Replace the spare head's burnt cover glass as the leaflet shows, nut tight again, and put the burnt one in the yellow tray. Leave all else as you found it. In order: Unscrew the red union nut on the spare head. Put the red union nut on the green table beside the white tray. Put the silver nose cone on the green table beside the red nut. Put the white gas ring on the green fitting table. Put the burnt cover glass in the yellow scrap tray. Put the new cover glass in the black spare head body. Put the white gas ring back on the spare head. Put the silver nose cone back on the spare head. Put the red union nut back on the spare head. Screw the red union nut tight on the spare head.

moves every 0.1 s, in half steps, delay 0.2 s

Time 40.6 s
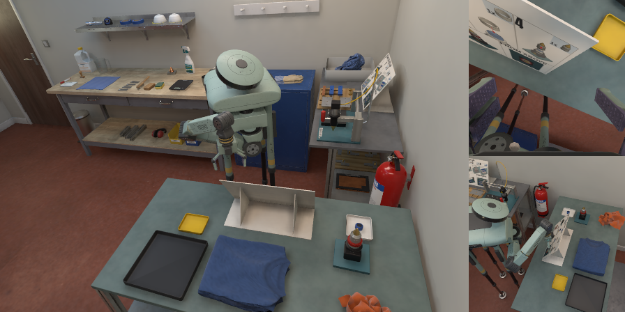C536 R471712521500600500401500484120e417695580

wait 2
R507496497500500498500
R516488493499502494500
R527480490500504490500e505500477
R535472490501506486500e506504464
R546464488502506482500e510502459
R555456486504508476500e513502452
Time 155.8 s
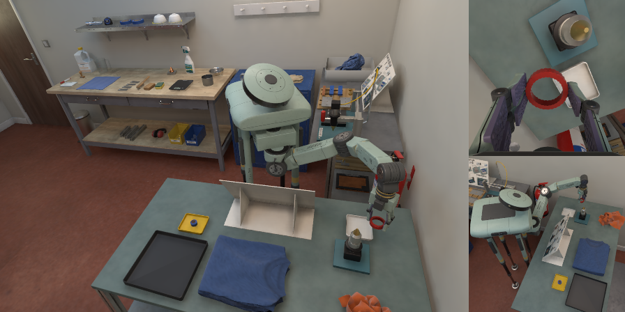C536 R611732444500600499431501572054e603700530

R436506483
R469504493e500508490
R490502498500500502500e503508495
hold
hold
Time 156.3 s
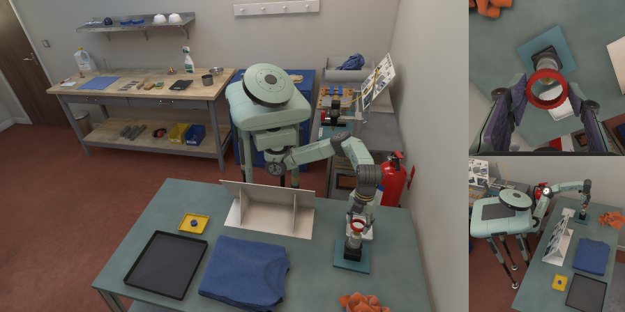C536 R593729440501600500431501572054e600697525

R502524500
R502550500
R502564500
R501560502
R500550502
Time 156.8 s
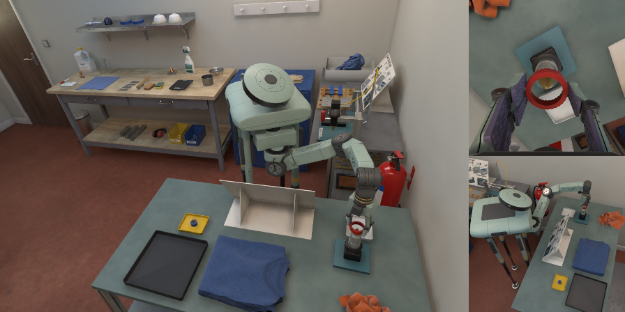C536 R593735440500600500431500572054e602699526

R500542500
R500534498
R500532500
R500524500
R500518500
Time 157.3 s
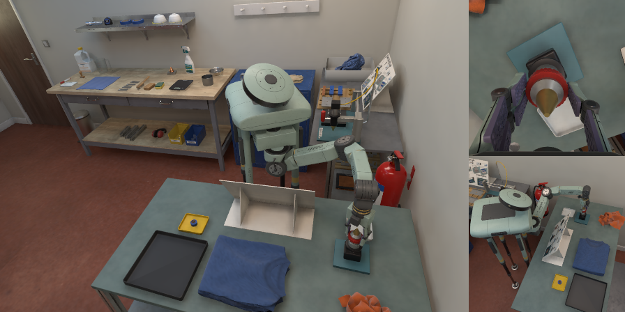C536 R593748440500600500431500572054e605705528

R500510500
hold
hold
R500506500500528500500
R500506500500558500500
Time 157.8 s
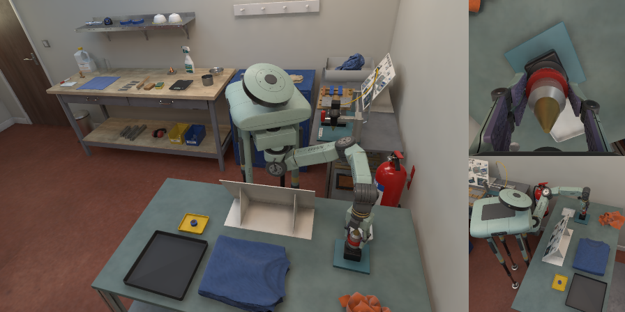C536 R593751440500600499431500572054e606706528

R500504500500586500500
R500504500500602500500
R500504500500610500500
R500506500500614500500
R500506500500616500500e508532492
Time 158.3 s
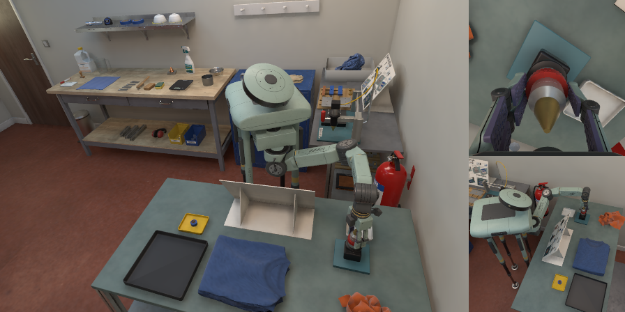C536 R592751440500600500488500599054e607709527

R500506500500614500500
R500506500500614500500e502510499
R500506500500616500500e500496502
R500506502500614500500
R500506502500614500500
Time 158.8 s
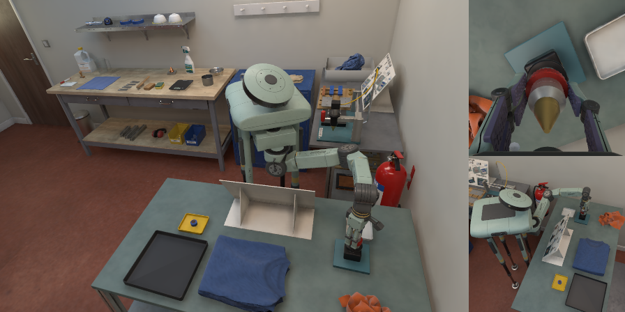C536 R592751440500600500578500562054e608715525

R500506502500614500500e500496500
R500506502500612500500
R500506502500616500500
R500504500502616500500e500502500
R500504500500614498500e498492501
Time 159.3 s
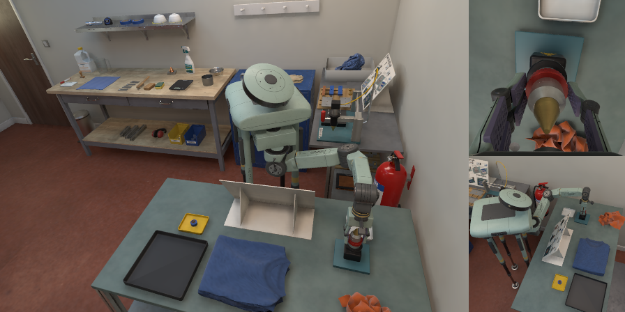C536 R592751440500600500594500466054e609714526

R500504500500614498500
R500504500500614498500e502506500
R500504500500616500500e499492504
R500504500500612500500
R500504500500612500500
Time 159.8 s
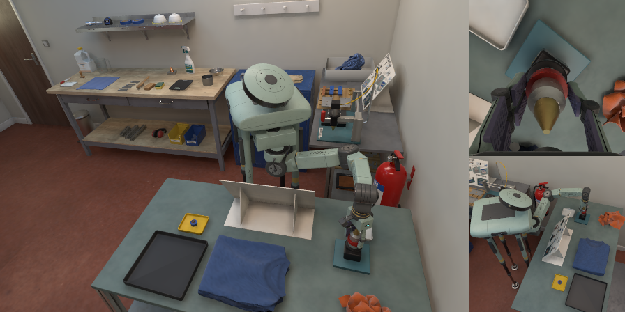C536 R593751440500600500519500402054e609715525

R500504500500612500500e501502502
R500504500500614500500e499492504
R500504500500616500500
R500504500500610500500
R500504500500600500500
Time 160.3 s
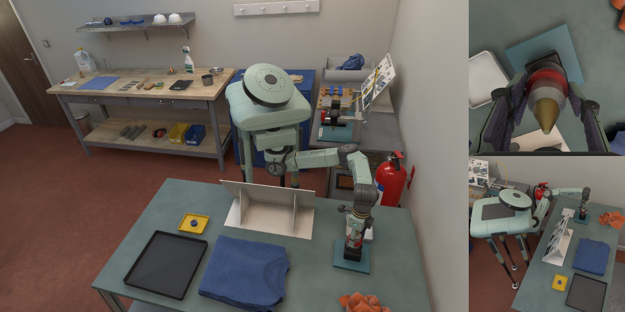C536 R593751440500600500427500431054e608714525

R500504502500580500500
R500504502500550500500
hold
R500504500500504500500
hold
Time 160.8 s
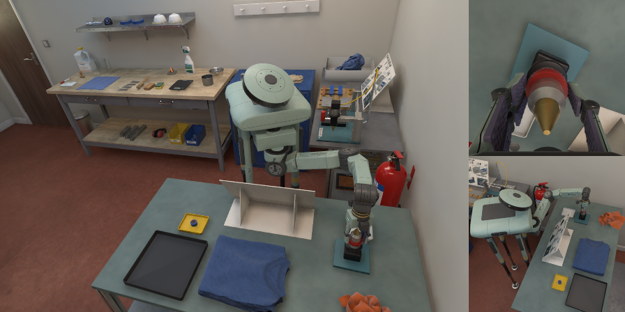C536 R593751440500600500400500493054e609718525

hold
R500500500
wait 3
R500500500500500500514
R500500500500500500508
hold
hold
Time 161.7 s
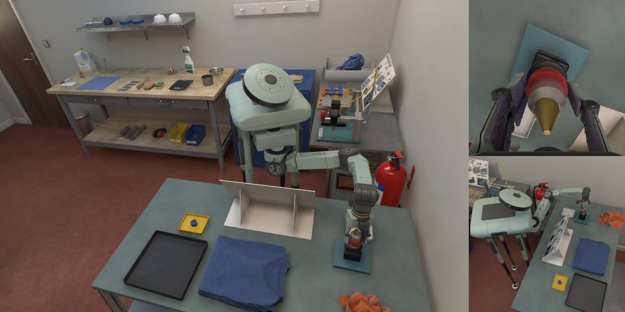C536 R593751440500600500400500494056e609718524

R500500500500498500500
R500502500500478500500
R500504500500450500500
R500504500500420500500
R500502500500400500500
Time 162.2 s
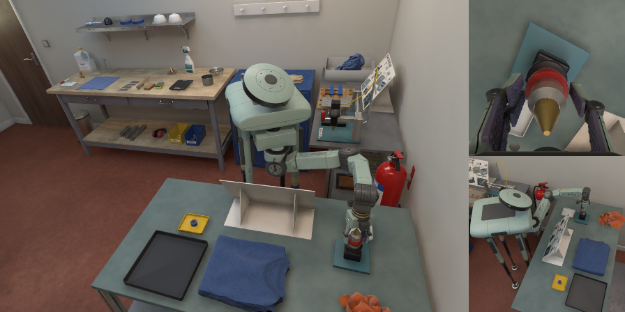C536 R593752440500600500401500483062e609718525

R500500500500390500500
R500500500500384500500
R500500500500386500500
R500498500500386500500
R500500500500386500500
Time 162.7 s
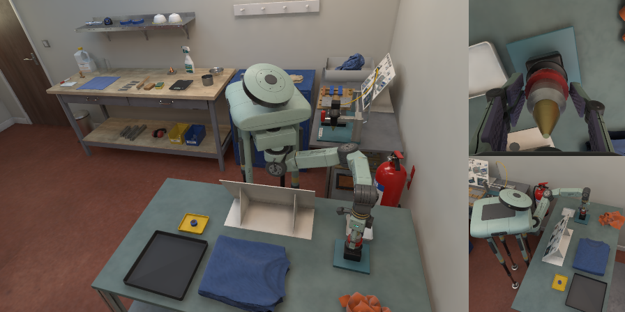C536 R593752440501600500454500411062e608714526

R500500500500386500500
R500500502500386500500
R500498502500388500500
R500500500500388500500e495486505
R500502498500384500500e498494501
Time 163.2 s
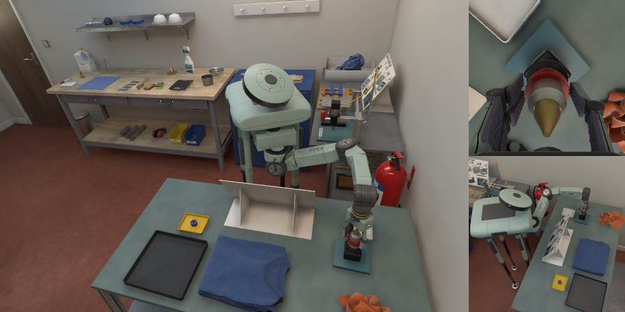C536 R592752440500600501553500415062e607708527

R500502498500384500500
R500500500500388500500e502502500
R500498502500386500500
R500500500500386500500e503508497
R500498500500386498500e500504498
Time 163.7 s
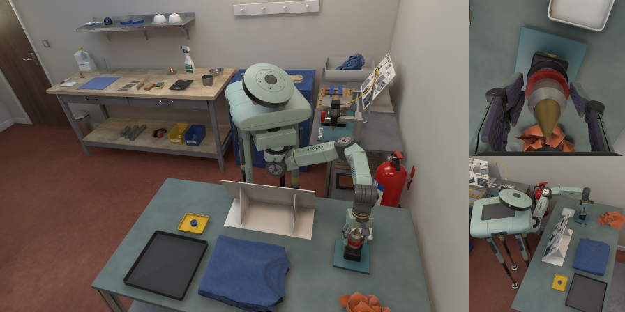C536 R592752440499600501600501502062e606705528

R498500500500386500500
R500500500500384500500e501502502
R500500500500386500500
R500502500500386500500e502506499
R500500500500384500500e502504500
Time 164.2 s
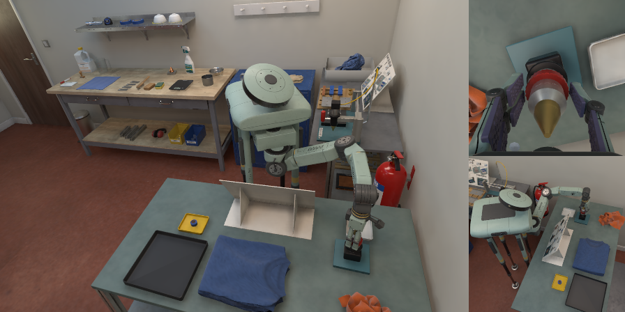C536 R592752440499600500550500587062e606705528

R500500500500386500500
R502500500500386500500e500500500
R500500502500398500500
R500502500500412500500e500496502
R500500500500434500500
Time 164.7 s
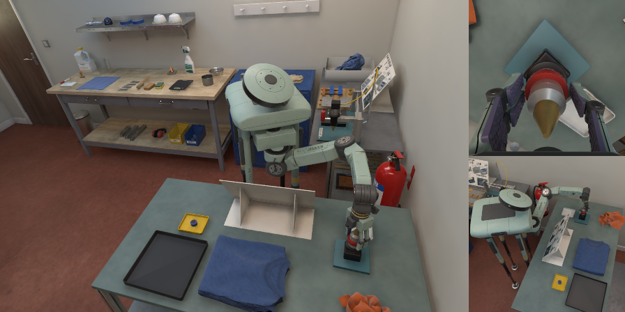C536 R592752440500600499451500587062e606705528

R500500500500454500500
R500500500500474500500
hold
hold
R500500500500500500479
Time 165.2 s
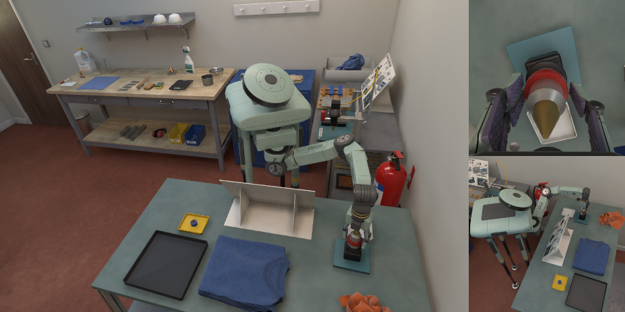C536 R593752440500600499418500557062e605703529

hold
hold
hold
hold
hold
